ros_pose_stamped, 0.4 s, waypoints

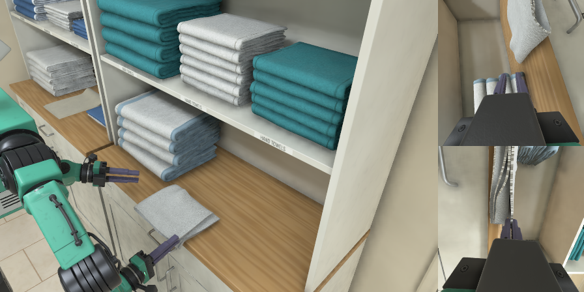R 348 -278 25, 99 8 6, -6 2 100, 3. L 401 6 73, 80 -56 -21, -17 12 -98, 20. Camera -37 -865 810, 58 60 -55, 72 -69 0
right_pose: {position: {x: 0.3478, y: -0.2782, z: 0.0250}, orientation: {x: 0.457, y: 0.509, z: 0.531, w: 0.499}}
right_gripper: {position: 0.0026}
left_pose: {position: {x: 0.4010, y: 0.0061, z: 0.0731}, orientation: {x: -0.358, y: 0.690, z: -0.558, w: 0.291}}
left_gripper: {position: 0.0198}

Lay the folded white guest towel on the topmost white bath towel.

right_pose: {position: {x: 0.3473, y: -0.2786, z: 0.0211}, orientation: {x: 0.461, y: 0.503, z: 0.537, w: 0.496}}
right_gripper: {position: 0.0000}
left_pose: {position: {x: 0.4008, y: 0.0061, z: 0.0731}, orientation: {x: -0.358, y: 0.690, z: -0.558, w: 0.291}}
